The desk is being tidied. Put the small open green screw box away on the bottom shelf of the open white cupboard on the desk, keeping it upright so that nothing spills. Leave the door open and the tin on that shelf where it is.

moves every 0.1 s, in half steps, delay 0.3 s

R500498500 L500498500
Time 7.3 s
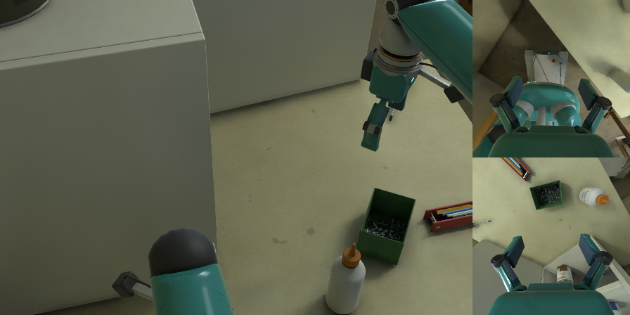C547 R556670431500600500448500415096e586629368 L485689341500600500552500585096e504629272

hold
R502500498498502500500
R504502499498504500500
R504506501496508499500
R504510501494510499500
R506512499493512496500
R509514498493514496500
R509518498491516496500
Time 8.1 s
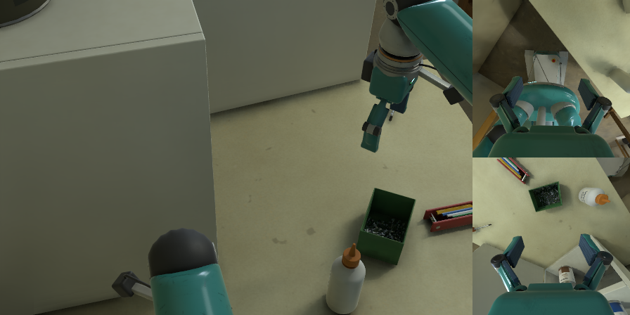C547 R557672431501600497444498417096e586630369 L485689341500600500552500585096e504629272

R509520498490518498500
R508522500488520498500
R509524498487522495500
R511524498487524495500
R511526498487526495500
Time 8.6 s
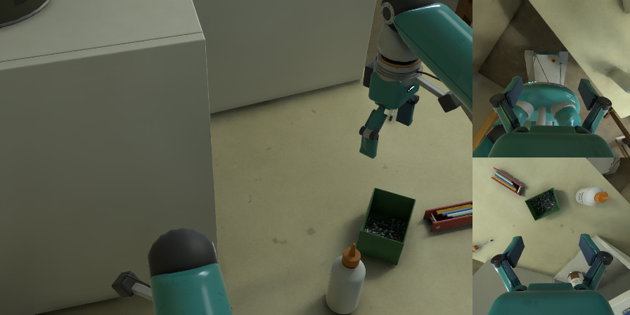C547 R559677430502599489432493427096e585632372 L485689341500600500552500585096e504629272

R511528498487526495500
R513530499485526495500
R513532497485526495500
R511534496485528495500
R509532498485528495500
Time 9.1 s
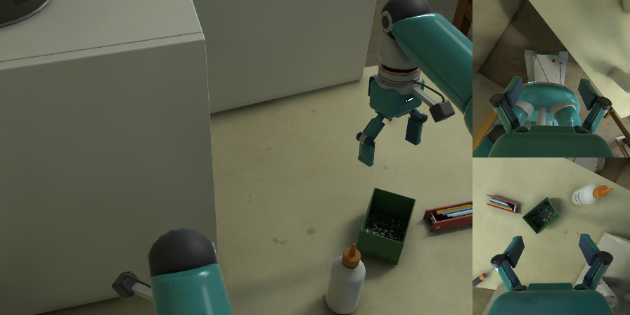C547 R561685430502597475416488447096e584636377 L485689341500600500552500585096e504629272

R509530498485528495500
R509530498483528494500
R509530498483528494500
R508530500485528495500
R506530499485526495500
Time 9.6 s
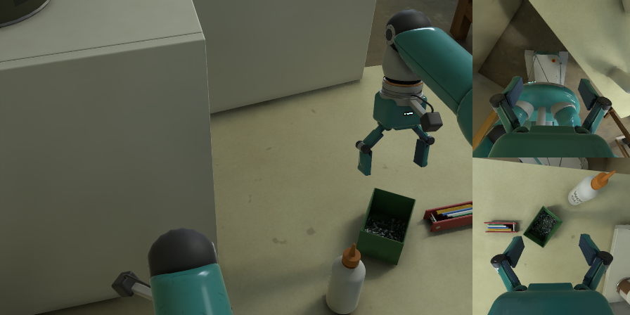C547 R564695429498592460404487474096e585641383 L485689341500600500552500585096e504629272

R507530497485526495500
R507528497487526495500
R506526499487524495500
R504524499487522495500
R502524498488522498500
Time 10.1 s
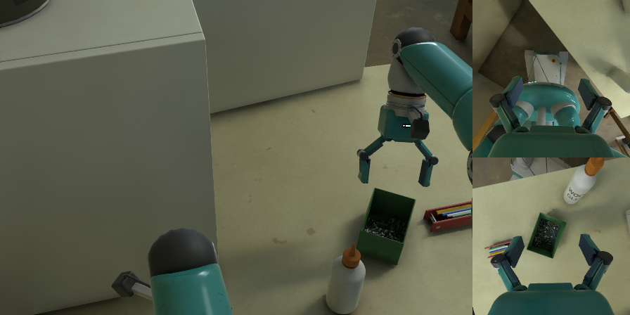C547 R566704429491585448401490502096e586647389 L485689341500600500552500585096e504629272

R504522499490522498500
R504518499491518496500
R504516501491516496500
R502514500490514498500
R502512498492512498500
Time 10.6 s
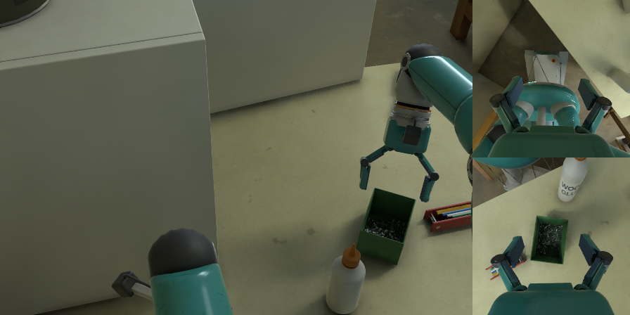C547 R567711429481579441403495524096e588652393 L485689341500600500552500585096e504629272

R502510500494510499500
R500506500496508499500
R500504500
R502500498500502500500
hold
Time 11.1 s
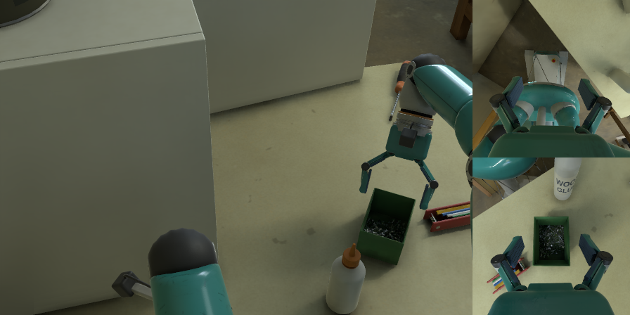C547 R567715429476574438407499536096e590656395 L485689341500600500552500585096e504629272

hold
R500498500
hold
hold
R500496500
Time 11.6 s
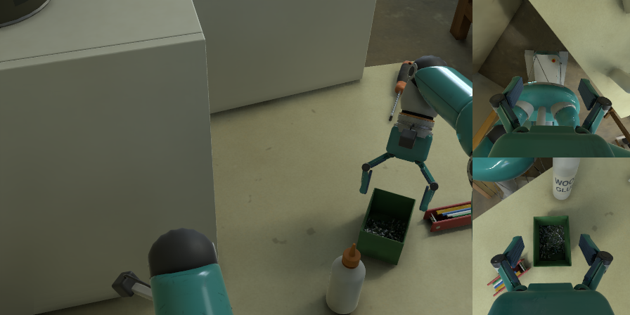C547 R567716429475574438407500537096e590656395 L485689341500600500552500585096e504629272

hold
hold
hold
R500502498498500500500
R500506498
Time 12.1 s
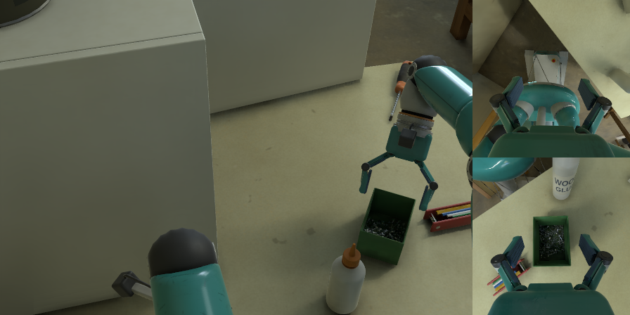C547 R567715429475574438407500537096e590656395 L485689341500600500552500585096e504629272

R500512498496500501500
R501518496493500503500
R501524496493500503500
R499528496493500503500
R497528493493500505500
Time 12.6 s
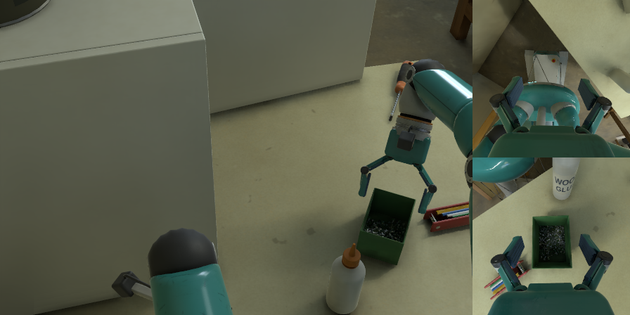C547 R567718429475572436407500537096e590658396 L485689341500600500552500585096e504629272

R499526494493500505500
R499524496493500503500
R496522497493500503500
R498516498
R500508498498500502500
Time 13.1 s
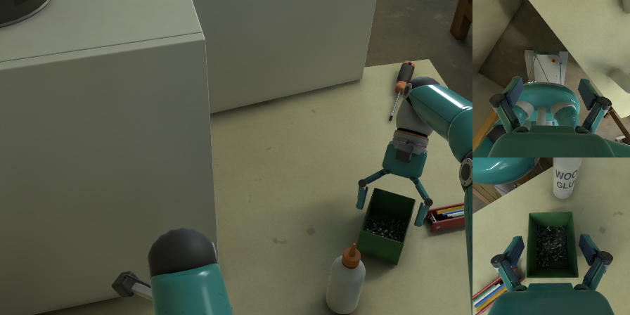C547 R567726427472567431407500537096e590663399 L485689341500600500552500585096e504629272

hold
hold
hold
R500498498500500500471
hold
